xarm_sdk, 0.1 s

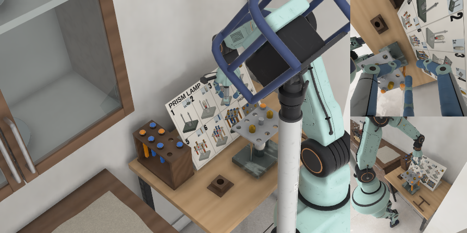R 460 -31 1041, 0 -1 -100, 68 -73 0, 39, tips 0 -27 146, 24 14 146, -24 14 146. Base. Camera -539 819 2231, 61 -38 -70, -59 -80 -9
arm.set_servo_cartesian([459.9, -31.3, 1041.0, 179.8, 0.6, 42.9])
arm.set_gripper_position(231)
arm.move_thumb(0.0, -27.4, 146.3)
arm.move_index(23.8, 13.8, 146.4)
arm.move_middle(-23.5, 13.6, 146.0)
base.move(0.0, 0.0, 0.0)

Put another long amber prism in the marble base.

arm.set_servo_cartesian([485.5, 15.7, 1042.0, 180.0, 0.3, 42.1])
arm.set_gripper_position(235)
arm.move_thumb(0.0, -27.0, 146.3)
arm.move_index(23.6, 13.8, 146.4)
arm.move_middle(-23.0, 13.1, 146.2)
base.move(-0.1, 0.0, 0.0)
